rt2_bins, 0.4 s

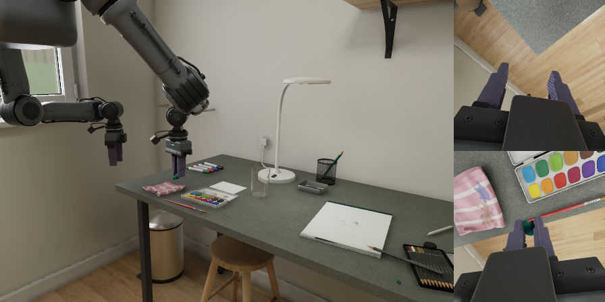R 431 -96 852, 0 0 -100, -13 -99 0, 17. L 388 233 847, 0 0 -100, -78 -62 0, 60. Base. Camera -330 -911 1199, 77 60 -23, 62 -78 1

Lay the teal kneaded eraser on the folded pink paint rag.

0 128 128 128 128 128 128 214 128 128 128 128 128 128 93 123 186 128
